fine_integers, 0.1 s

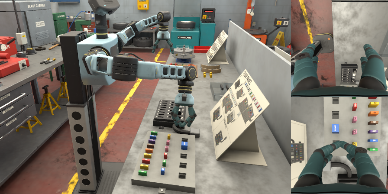R 480 -362 958, -5 -42 -91, -99 10 1, 0, tips 19 -3 130, 19 6 132, -19 27 131, -19 -27 131. L 381 309 1129, 0 0 -100, 99 -11 0, 112, tips 19 66 131, 19 -66 131, -19 -66 131, -19 66 131. Base. Camera 396 -1248 1473, -8 91 -40, 100 8 -1
47965,-36235,95846,18667,-20707,4044,0,1856,-309,12998,1857,594,13163,-1857,2695,13082,-1857,-2728,13103,38100,30905,112860,-23363,-20943,37,11170,1855,6610,13104,1857,-6610,13103,-1857,-6609,13104,-1857,6615,13101,0,0,0

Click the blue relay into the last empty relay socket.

48170,-42630,94994,18639,-20670,4120,0,1856,2215,11371,1857,-3472,9679,-1857,2730,13028,-1857,-2762,13050,38108,30899,112874,-23358,-20936,23,11170,1855,6611,13104,1857,-6610,13103,-1857,-6609,13104,-1857,6615,13101,-4,11,1
